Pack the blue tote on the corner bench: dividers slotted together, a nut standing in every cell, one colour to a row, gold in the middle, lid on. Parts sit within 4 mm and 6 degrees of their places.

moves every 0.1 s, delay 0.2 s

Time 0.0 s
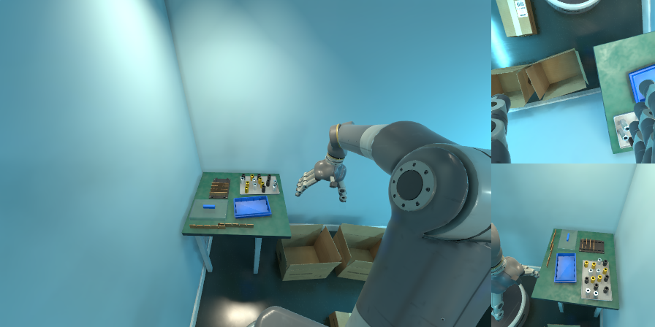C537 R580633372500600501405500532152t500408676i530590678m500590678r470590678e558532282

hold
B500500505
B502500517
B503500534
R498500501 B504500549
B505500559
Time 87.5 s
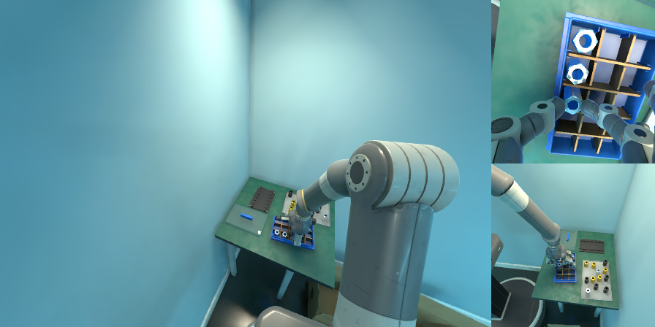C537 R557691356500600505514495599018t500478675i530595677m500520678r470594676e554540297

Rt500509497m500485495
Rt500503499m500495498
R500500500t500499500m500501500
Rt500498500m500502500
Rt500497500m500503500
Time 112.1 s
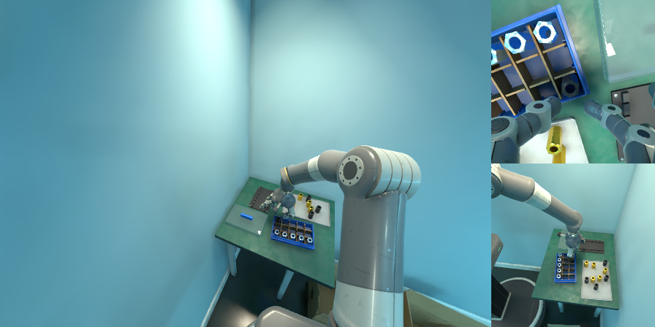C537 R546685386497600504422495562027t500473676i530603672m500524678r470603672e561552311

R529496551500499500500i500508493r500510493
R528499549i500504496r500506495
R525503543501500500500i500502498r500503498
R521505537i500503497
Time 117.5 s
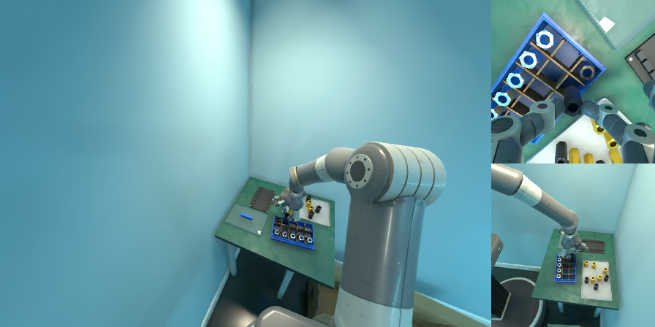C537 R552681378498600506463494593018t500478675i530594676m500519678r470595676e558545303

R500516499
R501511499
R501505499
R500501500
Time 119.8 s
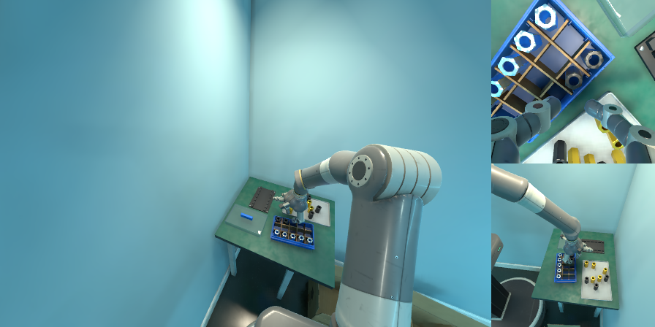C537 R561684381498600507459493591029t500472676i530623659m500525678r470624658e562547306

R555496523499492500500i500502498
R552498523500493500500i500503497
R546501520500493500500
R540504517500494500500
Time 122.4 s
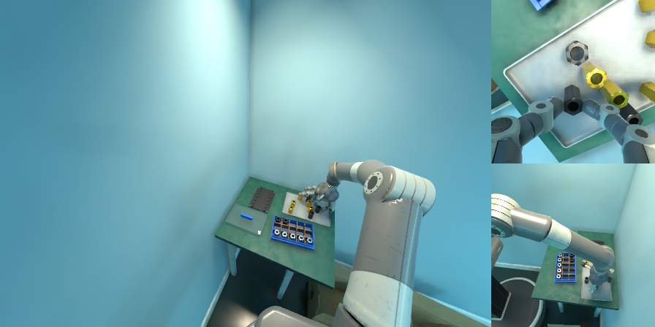C537 R606692400497600505441495580021t500477676i530621660m500521679r470625657e586570317

Rt500510496i500498501m500484493r500493506
Rt500513495i500494505m500479491r500493506
R500498500i500493505r500492506
R500488500t500513495i500494504m500480492r500492506
R499476500i500496503r500492506
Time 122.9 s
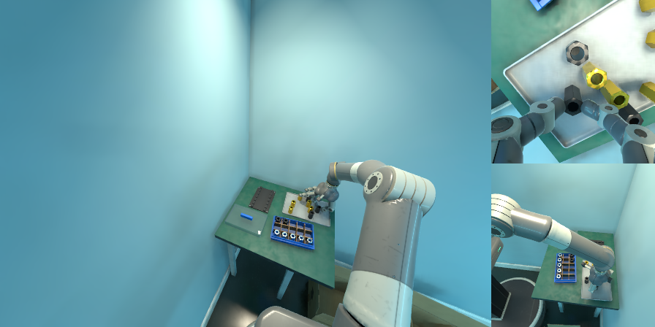C537 R606692400497600505441495580018t500478676i530615665m500520678r470619662e586570317

R492467496500501500500i500499500r500492505
R483464490500502500500r500492505
R466470480500503500500i500501499r500492505
R452481472500504500500i500495503r500492505
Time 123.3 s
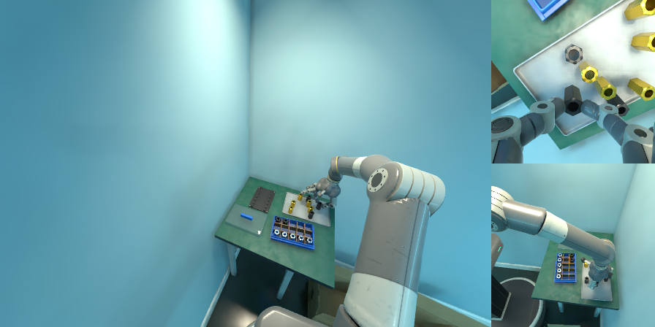C537 R603681398497600505442494581018t500478675i530607671m500520678r470609669e584565314

R448491470499504500500i500493504r500492504
R451497472499504500500
R457502476499504501500i500496502r500496502
R463504478499503501500i500496502r500496501
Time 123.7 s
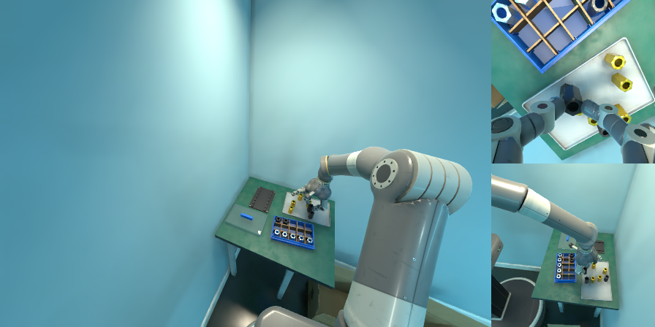C537 R583674387498600506446494584018t500478675i530603673m500520678r470599674e574550305

R469506482499502500500
R474508486500502500500
R481509490i500498501
R488509493499501501500
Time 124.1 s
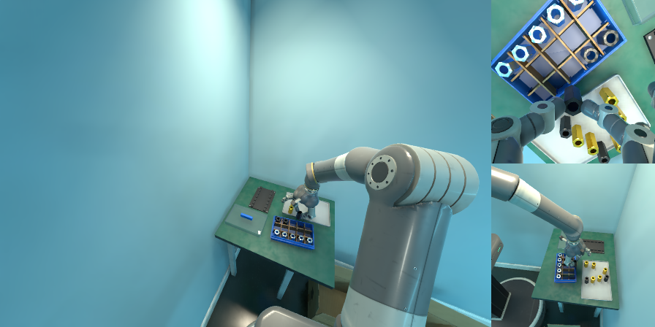C537 R567676378499600505450495587018t500478675i530599675m500520678r470594676e566544300

R494505496
hold
hold
hold
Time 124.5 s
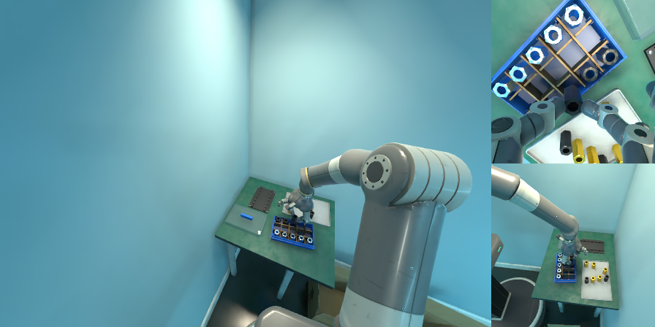C537 R562680375498600505452495587018t500478675i530597676m500520678r470594676e563544300

R500509500501500500500
R500517499
R500521499
R501521500
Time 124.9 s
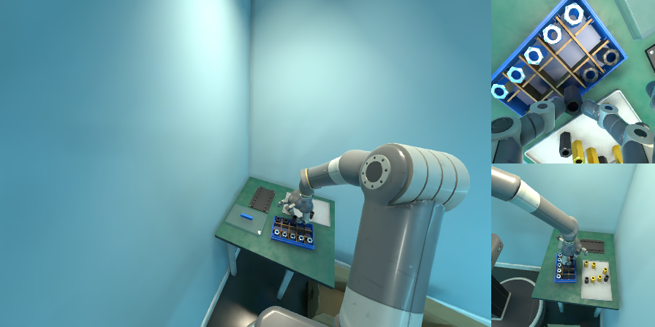C537 R562682375498600505452494587018t500478675i530597676m500520678r470594676e564544301

R500517500501499500500
R500511500
R500505500
hold
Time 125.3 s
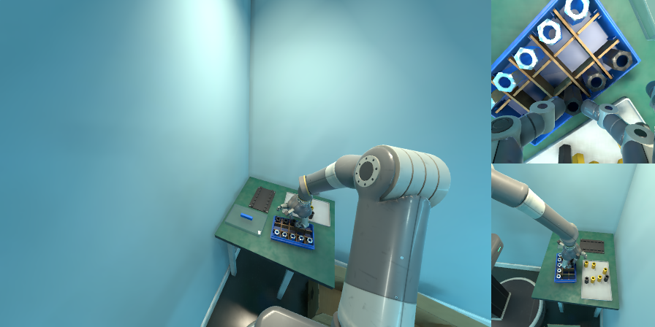C537 R563691375498600506451494587018t500478675i530597676m500520678r470594676e565548305

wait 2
R500500499t500507498m500490497
Rt500500501m500499500
Rt500498500m500501500
Rt500497500m500503500
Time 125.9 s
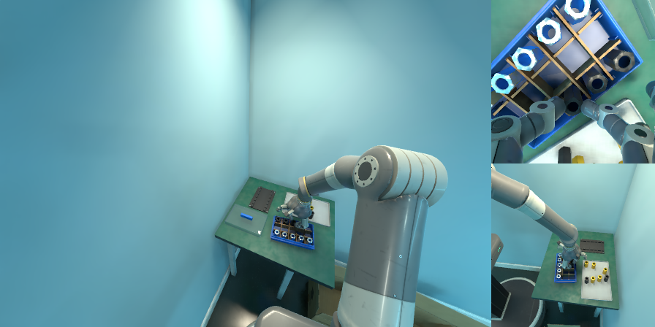C537 R563692375498600506451493587018t500478675i530597676m500520678r470594676e565549306

Rt500497499m500504500
Ri500502499r500502499
Ri500510494r500512495
Rt500498500i500516490m500501500r500520490
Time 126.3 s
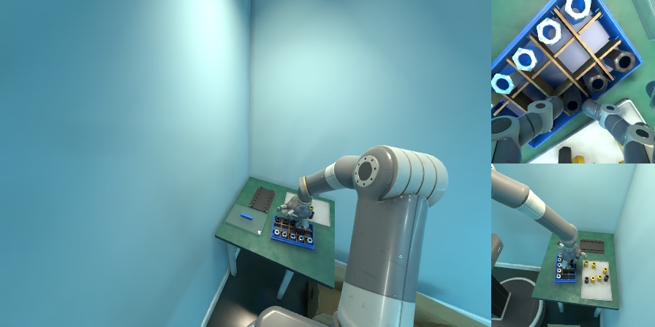C537 R563691375498600506451493587024t500475676i530597676m500523678r470594676e565549306

R502496501i500519487m500501500r500517490
R505487503500498500500i500515489r500515490
R513482506500495500500i500511492r500512491
R522481511500493500500i500507495r500509493
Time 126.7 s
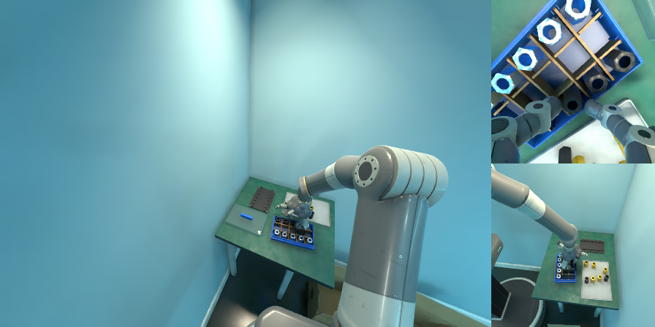C537 R563691375498600506451493587028t500473676i530612667m500525678r470611668e565548306

R531484517499492500500i500504497r500504496
R536490519499491500500
R535496518500491500500r500502498
R532500516500493500500i500502498e522514507
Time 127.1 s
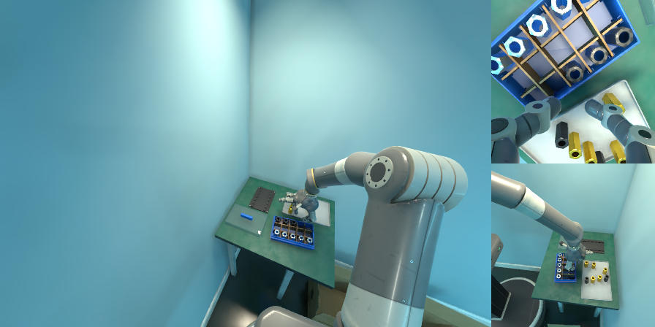C537 R572683380497600506442494582029t500472676i530624658m500525678r470623659e570548304

R527504514500494500500e519515508
R523508511500494500500
R516510508500496500500i500503497
R510509505501497499500
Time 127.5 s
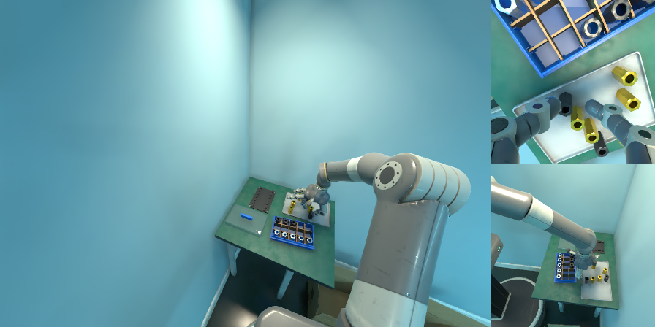C537 R586683387496600505433494574029t500472676i530622659m500525678r470625657e579554307

R505507503501498499500
hold
R501500500500500500500
R500500500
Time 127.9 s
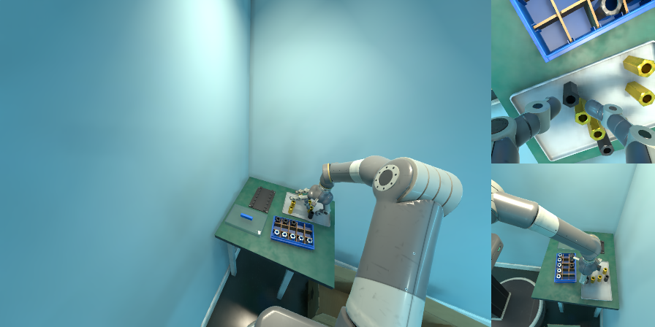C537 R591687390496600505429494570029t500472676i530622659m500525678r470625657e582559309

hold
R500504500500501500500
R501509500500503500500
R501513500500504500500
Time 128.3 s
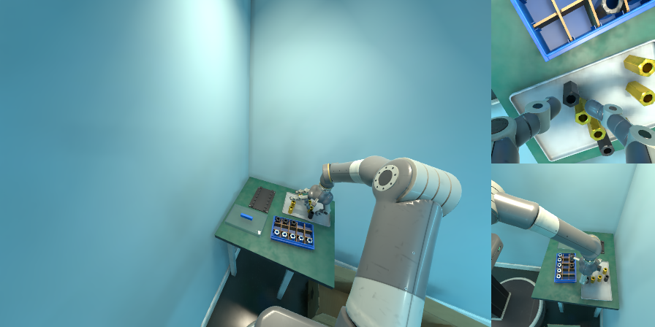C537 R592687390496600505429494570029t500472676i530622659m500525678r470625657e582559310

R500512500
R500507500
R500503500
hold
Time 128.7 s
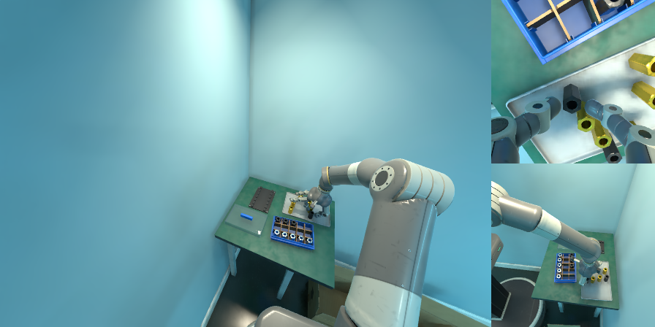C537 R592692390496600505432494573029t500472676i530622659m500525678r470625657e582561311

hold
hold
Rt500504500i500503497m500495500
hold
Rt500504500m500495500
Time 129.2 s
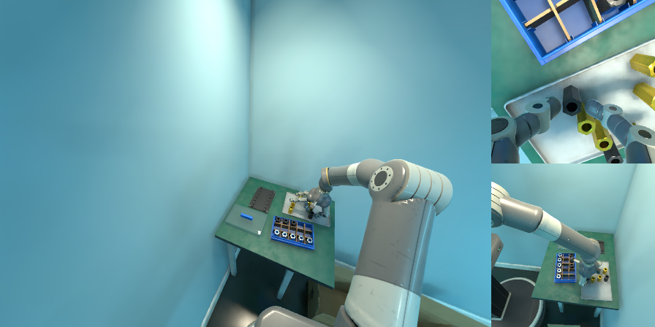C537 R592693390497600505432494573029t500472676i530622659m500525678r470625657e582562312

Rt500504500i500503497m500495500
Rt500499500m500498500
Rt500504498i500502498m500493497r500498502
Rt500509497i500499501m500485494r500493506
Rt500514495i500495504m500480491r500493506
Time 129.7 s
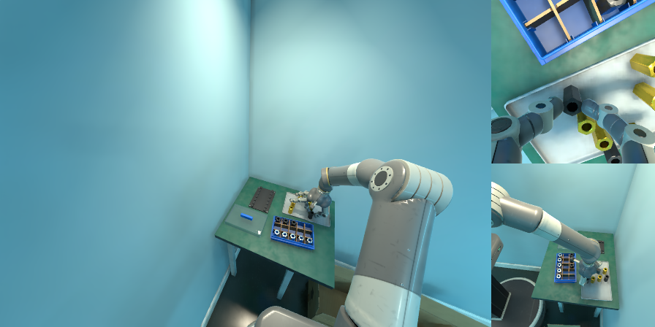C537 R592692390497600505432494573021t500476676i530621660m500520679r470625657e582561312

R500494500i500493506m500481492r500492506
R500485500i500492506r500492506
R498475498500503500500i500493505r500492506
R495467494500507500500i500495503r500492505
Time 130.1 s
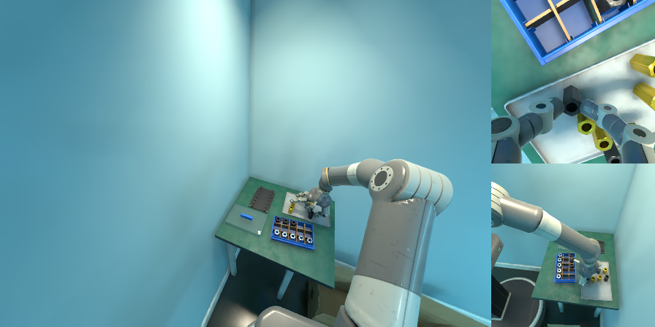C537 R592692390497600505432494573018t500477675i530617664m500518677r470618663e582561311

R487467487500512500500r500492505
R477474478499517500500i500501499r500492505
R472484474499519500500r500492505
R472493475500518500500r500492504
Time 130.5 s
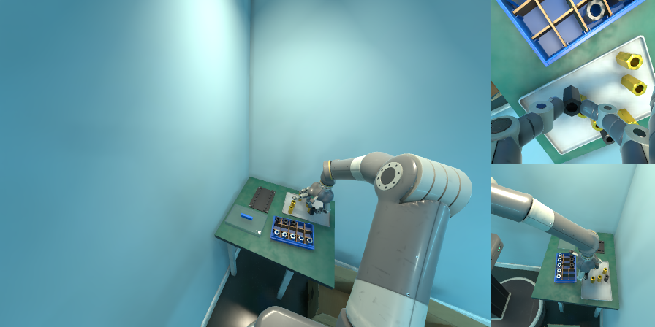C537 R589679387497600506440494580018t500477675i530604673m500518677r470608670e578553305

R476501478500515500500
R480507483499513501500
R484510488499510501500r500496501
R490510492499507500500
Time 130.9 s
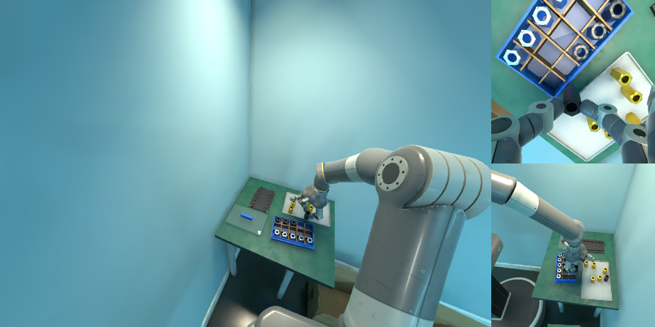C537 R577675377499600507464494593018t500477675i530603674m500518677r470598675e568543298

R495507495499504500500
hold
R500501499
hold
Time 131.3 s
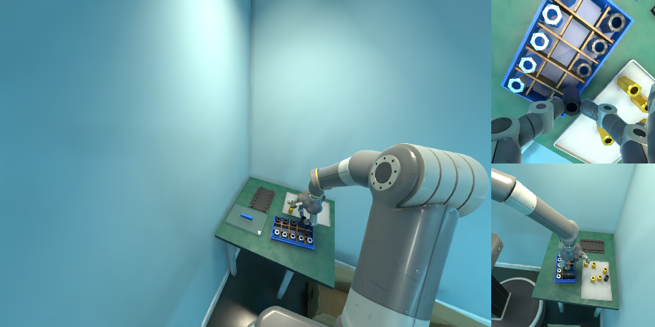C537 R572679373499600505475495597018t500477675i530603674m500518677r470594676e566543298

R500499500501500500500
R500499500
hold
hold
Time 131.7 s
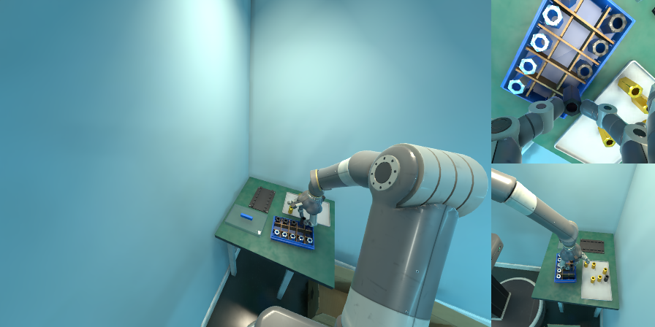C537 R572680372499600506475494597018t500477675i530603674m500518677r470594676e566543298

R500508500
R500517500500501500500
R499521501
R499520501
